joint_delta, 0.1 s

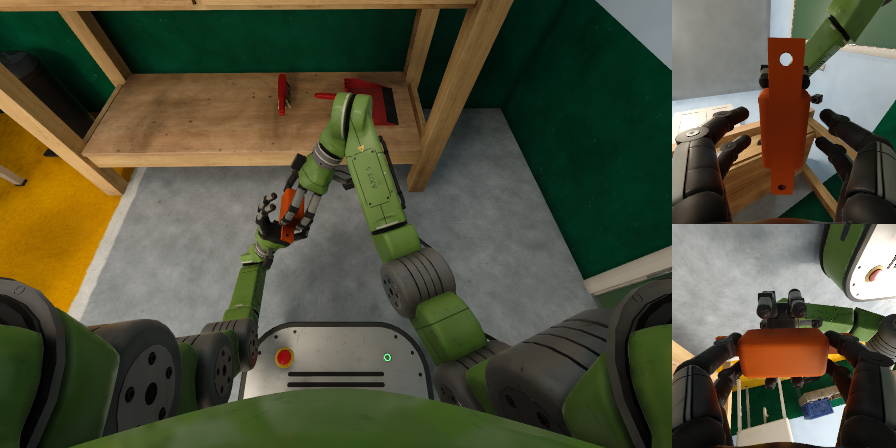R joints -22 1 67 51 155 151 -23, 452 101 460, -21 52 -83, -98 -6 21, 90, tips 19 -54 147, 18 52 147, -18 52 147, -18 -53 147. L joints 7 7 -1 55 -86 136 33, 450 108 447, 20 -52 83, -6 -85 -52, 79, tips 19 47 146, 18 -47 146, -18 -48 146, -18 47 146. Torso joints 164. Base. Head 0 60. Camera 99 0 994, 50 0 -87, 0 -100 0

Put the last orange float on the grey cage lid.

R503499510494492511490485t500524499i500460495m500461495r500541494 L502504496496493509493501t500500500i500500500m500500500r500500500 B500500500
